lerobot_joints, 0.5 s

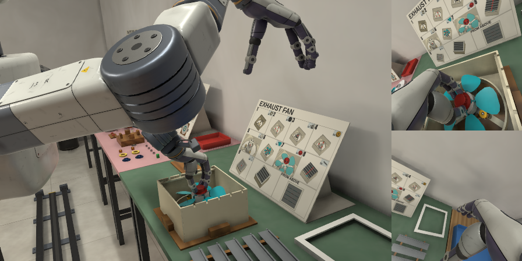R joints 100 29 -65 86 -114 99 -129, 622 -123 1260, 0 0 -100, 100 0 0, 96, tips 15 -12 123, 21 106 124, 4 106 125, -13 107 122, -28 104 102. L joints 59 32 -82 118 27 -111 114, 484 125 902, 4 -1 -100, -78 -62 -3, 20, tips 15 -28 124, 24 -64 126, 6 -62 125, -10 -43 56, -22 -42 51. Torso joints 730. Base. Camera 353 -762 1346, 14 95 -29, 98 -17 -8
{"right_j1.pos": 100.1, "right_j2.pos": 28.6, "right_j3.pos": -65.0, "right_j4.pos": 86.4, "right_j5.pos": -114.4, "right_j6.pos": 98.9, "right_j7.pos": -129.4, "right_grip.pos": 100, "right_thumb_x.pos": 15.0, "right_thumb_y.pos": -12.0, "right_thumb_z.pos": 123.1, "right_index_x.pos": 21.1, "right_index_y.pos": 105.6, "right_index_z.pos": 124.2, "right_middle_x.pos": 4.0, "right_middle_y.pos": 106.2, "right_middle_z.pos": 125.3, "right_ring_x.pos": -12.5, "right_ring_y.pos": 106.7, "right_ring_z.pos": 121.6, "right_little_x.pos": -28.1, "right_little_y.pos": 104.4, "right_little_z.pos": 102.2, "left_j1.pos": 59.3, "left_j2.pos": 31.9, "left_j3.pos": -81.9, "left_j4.pos": 117.7, "left_j5.pos": 27.5, "left_j6.pos": -111.2, "left_j7.pos": 114.0, "left_grip.pos": 20, "left_thumb_x.pos": 14.9, "left_thumb_y.pos": -28.4, "left_thumb_z.pos": 124.2, "left_index_x.pos": 23.6, "left_index_y.pos": -64.1, "left_index_z.pos": 125.7, "left_middle_x.pos": 6.1, "left_middle_y.pos": -62.0, "left_middle_z.pos": 125.0, "left_ring_x.pos": -10.4, "left_ring_y.pos": -43.2, "left_ring_z.pos": 55.6, "left_little_x.pos": -21.9, "left_little_y.pos": -42.1, "left_little_z.pos": 50.8, "t1.pos": 730.0, "forward.pos": 0.0, "left.pos": 0.0, "turn_left.pos": 0.0}

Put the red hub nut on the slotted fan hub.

{"right_j1.pos": 100.0, "right_j2.pos": 28.6, "right_j3.pos": -65.0, "right_j4.pos": 86.3, "right_j5.pos": -114.4, "right_j6.pos": 98.8, "right_j7.pos": -129.4, "right_grip.pos": 100, "right_thumb_x.pos": 14.9, "right_thumb_y.pos": -11.9, "right_thumb_z.pos": 123.1, "right_index_x.pos": 21.1, "right_index_y.pos": 105.6, "right_index_z.pos": 124.3, "right_middle_x.pos": 3.9, "right_middle_y.pos": 106.2, "right_middle_z.pos": 125.3, "right_ring_x.pos": -12.6, "right_ring_y.pos": 106.7, "right_ring_z.pos": 121.6, "right_little_x.pos": -28.2, "right_little_y.pos": 104.3, "right_little_z.pos": 102.2, "left_j1.pos": 66.1, "left_j2.pos": 48.4, "left_j3.pos": -88.7, "left_j4.pos": 122.8, "left_j5.pos": 33.1, "left_j6.pos": -68.9, "left_j7.pos": 69.6, "left_grip.pos": 5, "left_thumb_x.pos": 15.9, "left_thumb_y.pos": -42.3, "left_thumb_z.pos": 120.8, "left_index_x.pos": 22.9, "left_index_y.pos": -55.1, "left_index_z.pos": 122.7, "left_middle_x.pos": 6.0, "left_middle_y.pos": -56.2, "left_middle_z.pos": 122.6, "left_ring_x.pos": -10.1, "left_ring_y.pos": -42.7, "left_ring_z.pos": 55.7, "left_little_x.pos": -21.5, "left_little_y.pos": -42.0, "left_little_z.pos": 50.8, "t1.pos": 730.4, "forward.pos": 0.0, "left.pos": 0.1, "turn_left.pos": 0.0}
